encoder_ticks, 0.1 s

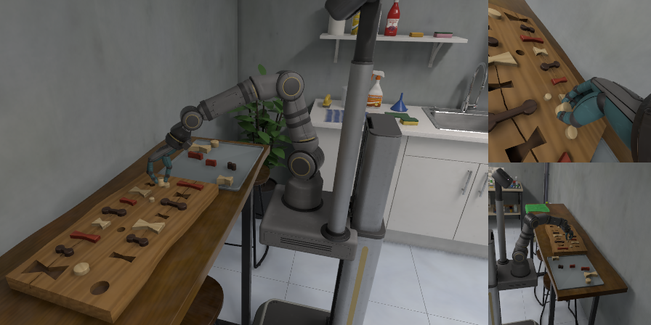R joints 14 12 42 103 -7 31 12, 486 224 92, -6 12 -99, 94 35 -1, 13, tips 14 26 104, 20 52 105, 5 51 104. Torso joints 591. Base. Camera -4 1012 580, 24 -87 -43, -96 -27 1
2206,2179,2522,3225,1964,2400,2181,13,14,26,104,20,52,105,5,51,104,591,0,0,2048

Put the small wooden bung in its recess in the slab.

2094,2316,2530,3083,1870,2434,2201,0,16,41,99,19,43,102,5,46,102,591,0,0,2048
